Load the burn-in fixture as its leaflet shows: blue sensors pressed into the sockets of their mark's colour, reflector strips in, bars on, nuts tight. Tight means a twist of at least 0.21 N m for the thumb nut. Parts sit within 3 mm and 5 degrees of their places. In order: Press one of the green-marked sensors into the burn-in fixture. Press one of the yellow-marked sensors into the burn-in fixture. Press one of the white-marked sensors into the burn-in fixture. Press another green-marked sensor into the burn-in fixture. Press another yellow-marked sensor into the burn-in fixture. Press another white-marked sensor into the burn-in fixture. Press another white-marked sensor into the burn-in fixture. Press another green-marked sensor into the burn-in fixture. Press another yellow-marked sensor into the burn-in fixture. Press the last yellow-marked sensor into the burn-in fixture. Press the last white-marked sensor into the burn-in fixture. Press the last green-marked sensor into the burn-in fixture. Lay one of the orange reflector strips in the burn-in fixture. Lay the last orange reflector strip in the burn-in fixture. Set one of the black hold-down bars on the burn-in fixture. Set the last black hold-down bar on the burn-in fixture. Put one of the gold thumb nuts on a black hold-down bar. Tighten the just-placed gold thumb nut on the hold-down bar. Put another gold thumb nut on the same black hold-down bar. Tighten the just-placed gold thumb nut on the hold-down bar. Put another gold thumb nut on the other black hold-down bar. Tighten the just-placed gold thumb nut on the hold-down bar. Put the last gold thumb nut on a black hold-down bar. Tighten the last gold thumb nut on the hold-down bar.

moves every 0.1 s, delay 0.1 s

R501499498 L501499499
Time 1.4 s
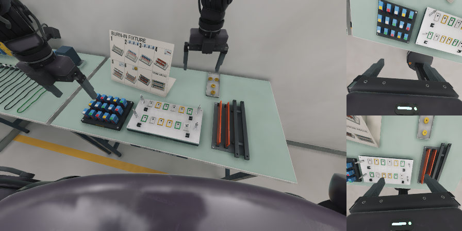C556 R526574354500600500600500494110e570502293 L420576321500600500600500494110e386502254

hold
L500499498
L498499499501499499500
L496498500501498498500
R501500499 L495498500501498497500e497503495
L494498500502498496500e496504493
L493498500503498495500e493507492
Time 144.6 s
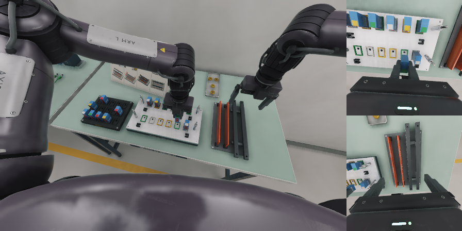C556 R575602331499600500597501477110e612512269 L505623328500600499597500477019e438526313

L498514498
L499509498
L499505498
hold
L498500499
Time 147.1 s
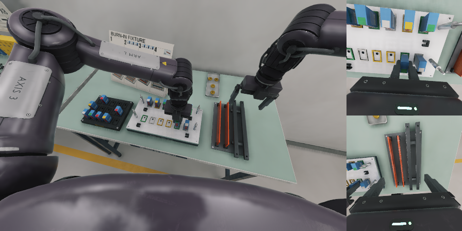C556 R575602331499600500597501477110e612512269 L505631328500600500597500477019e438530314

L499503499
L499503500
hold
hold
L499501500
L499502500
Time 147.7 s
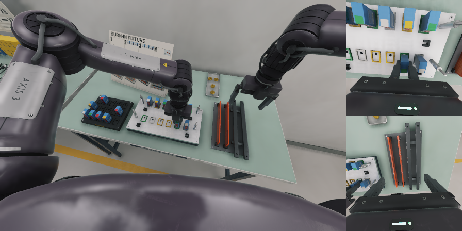C556 R575602332499600500597501477110e612512270 L505632328500600499597500477019e439531315

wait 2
L498502500
hold
L499502501
L499502500
L499502499
hold
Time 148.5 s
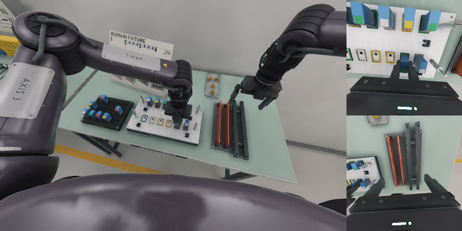C556 R575602332499600500597501477110e612512270 L505632328500600499597500477019e439532315

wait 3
L499503499
L499504499
hold
L499505499
L499506499
L498506499
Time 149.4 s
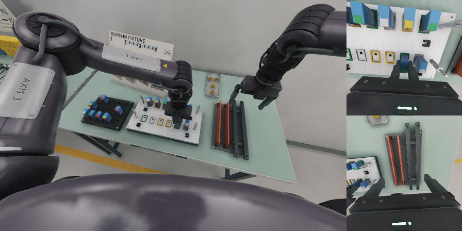C556 R575602332499600500597501477110e612512270 L505633328500600500597500477019e439532315

L498506499
L498506499
L498508499
L498509499500500501500
hold
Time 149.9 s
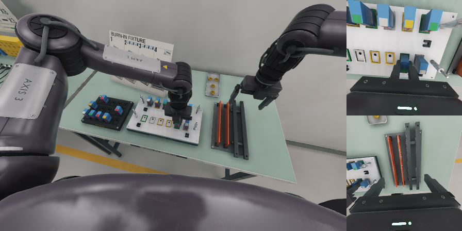C556 R575602332499600500597501477110e612512270 L505634328500600500597500477019e439533316

L498510499
hold
L497510498
hold
L499500500
hold
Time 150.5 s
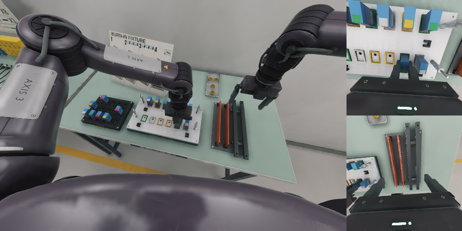C556 R575602332499600500597501477110e612512271 L505634329500600500597500477019e439533316

hold
hold
hold
L499499500
L499497500
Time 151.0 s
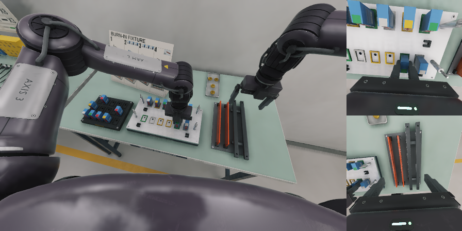C556 R575602331499600500597501477110e612512270 L505633328499600499597500477019e440532315

R499500499
hold
hold
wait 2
L499499499500500500500
hold
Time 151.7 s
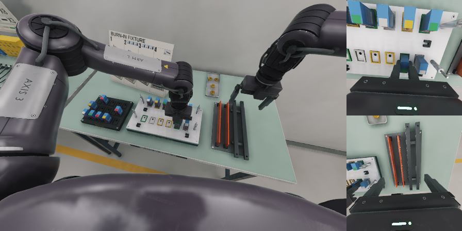C556 R575602331499600500597501477110e612512269 L505633328499600499597500477019e439532315

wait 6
L499499499500500500515
L499499499500500500512
hold
hold
hold
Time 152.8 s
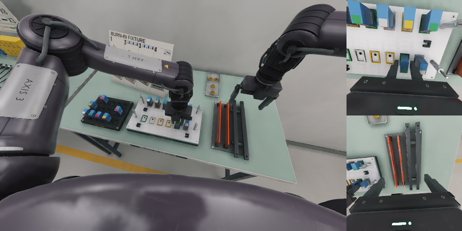C556 R575602331499600500597501477110e612512269 L505633328499600499597500477034e440533315

hold
hold
hold
hold
hold
L499495499
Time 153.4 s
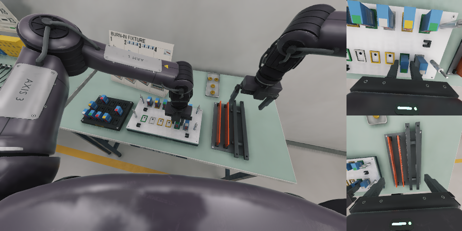C556 R575602331499600500597501477110e612512269 L505633328499600499597500477031e440532315

L499489500501500499500
L499483500
L497478500501500500500
L495472499
L489469500
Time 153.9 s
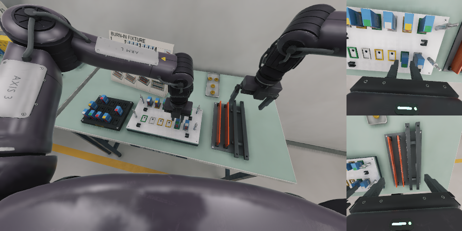C556 R575602331499600500597501477110e612512269 L505625328500600500597500477031e437529314

L477471502e478483492
L464477503e468485489
L456487503e463492488
L452495504e461498487
L451499505e462501486
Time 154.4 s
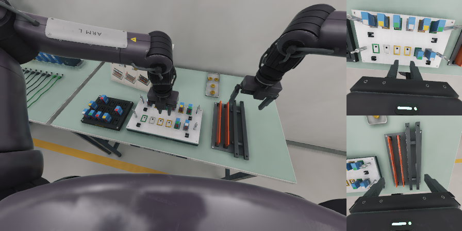C556 R575602331499600500597501477110e612512270 L488613330500600500597500477031e423521309

L452501505e464502484
L452500505e465503482
L452499505e466504480
L451499505e469504479
L452500505e472505479
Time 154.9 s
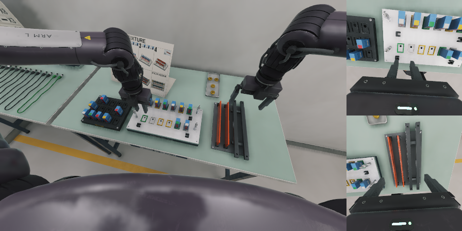C556 R575602331499600500597501477110e613512269 L461613333500600500597500477031e401522298

L453500504e474506478
L453500504e476507478
L452500504e478508478
L452500504e480508479
L454501504e483508480
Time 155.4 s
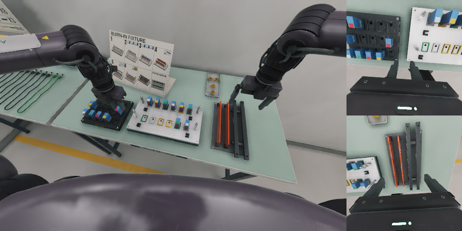C556 R575602331499600500597501477110e613512269 L435614336500600500597500477031e386526285

L456503504e487508483
L462510503e490509488
L470517503501499500500e493509493
L480522501
L489523500
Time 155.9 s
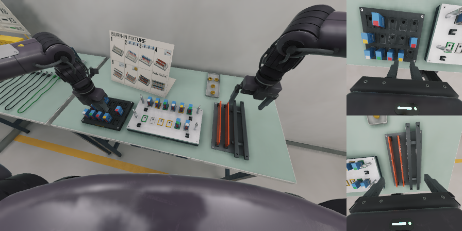C556 R575602332499600500597501477110e613512270 L414620338501600501598499478031e379532275

L496519500
L499514499
L501509498
L501505499
L500502499
